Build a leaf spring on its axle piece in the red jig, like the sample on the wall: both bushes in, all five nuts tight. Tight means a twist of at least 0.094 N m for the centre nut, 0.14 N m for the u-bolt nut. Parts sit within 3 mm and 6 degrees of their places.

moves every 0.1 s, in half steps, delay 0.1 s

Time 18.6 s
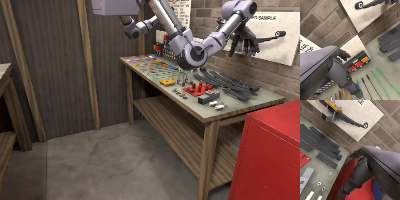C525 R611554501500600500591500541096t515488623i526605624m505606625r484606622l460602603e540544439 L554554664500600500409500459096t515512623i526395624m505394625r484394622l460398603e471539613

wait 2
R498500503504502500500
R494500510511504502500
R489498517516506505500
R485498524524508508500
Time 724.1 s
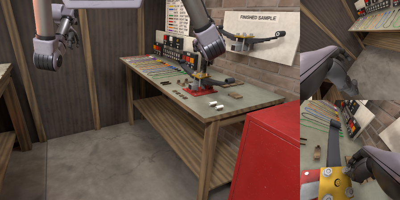C525 R587595567500600500524500597000t510540622i522560625m505547623r488543555l472540551e564540464 L389555555500600500500500400038t515490615i524418617m505457574r489460566l473462559e394551463

R488502500502518501500
R487502501502512501500t507528486m500487493
R487502501501512503500
R486502500499510502500i499483493
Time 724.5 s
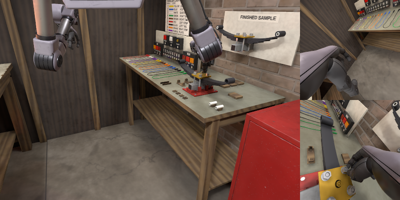C525 R588595567501600500539500592000t512543622i521558625m505548624r488543555l472540551e561542465 L389555555500600500500500400038t515490615i524418617m505457574r489460566l473462559e394551463

R485502502499510502500m500486492
R485502502501518503500i499482493
R484504499501526503500m500485491
R484504499502532501500
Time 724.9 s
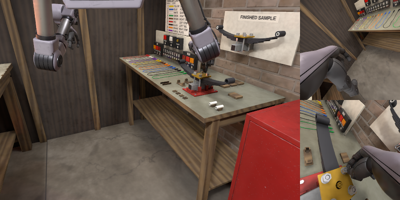C525 R588595567500600500548500587000t514547621i521556625m505549624r488543555l472540551e558543466 L390555555500600500500500400038t515490615i524418617m505457574r489460566l473462559e394551463

R484504499501532503500t505523487m500484491
R484504499501532503500
R486504500501534503500
R483504501501534503500i499484493
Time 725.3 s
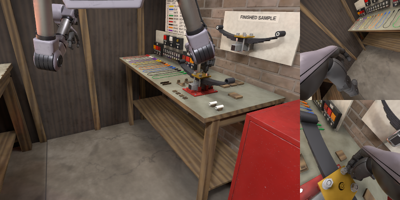C525 R588595567501600500567500574000t514548621i521555624m505549625r488543555l472540551e553545468 L390555554500600500500500400038t515490615i524418617m505457574r489460566l473462559e394551463

R483504501501534503500
R482504503499532502500
R482504503499532502500m500483490
R482504503502532501500
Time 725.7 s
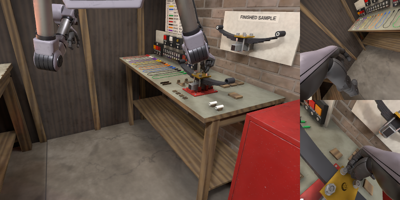C525 R588595566501600499582500557000t514549621i521554624m505549625r488543555l472540551e549546473 L390555554500600500500500400038t515490615i524418617m505457574r489460566l473462559e394551463

R481504504502534501500
R481504504501534503500
R482504505501534503500
R482504505501532503500
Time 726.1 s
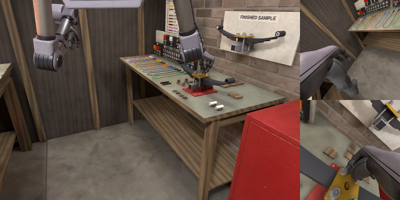C525 R588595566501600499593499536000t514549620i521554624m505549625r488543555l472540551e545546478 L390555554500600500500500400038t515490615i524418617m505457574r489460566l473462559e394551463

R482502505502532501500
R481502507502532501500
R483504508502532501500
R483504508502532504500
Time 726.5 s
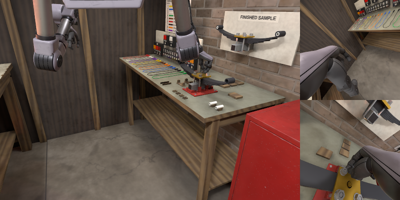C525 R587595565501600499599499513000t514550620i521554624m505550625r488543555l472540551e542545483 L389555554500600500500500400038t515490615i524418617m505457574r489460566l473462559e394551463

R482504510502532504500m500485490
R484504511501532503500
R484502511502532501500
R485502512502522501500m500484491
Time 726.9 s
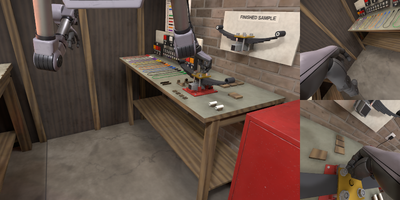C525 R587595565501600499600499490000t514551620i521554624m505551624r488543555l472540551e540543489 L389555554500600500500500400038t515490615i524418617m505457574r489460566l473462559e394551463

R496500502500488500500
hold
hold
hold
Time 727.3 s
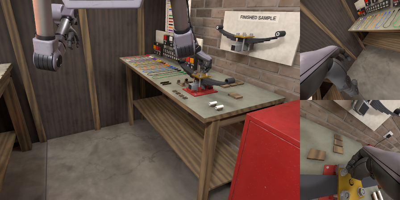C525 R587595565501600499600499493000t514550620i521554625m505550624r488543555l472540551e540544488 L389555554500600500500500400038t515490615i524418617m505457574r489460566l473462559e394551463

hold
R499500502500500500500
hold
hold
hold
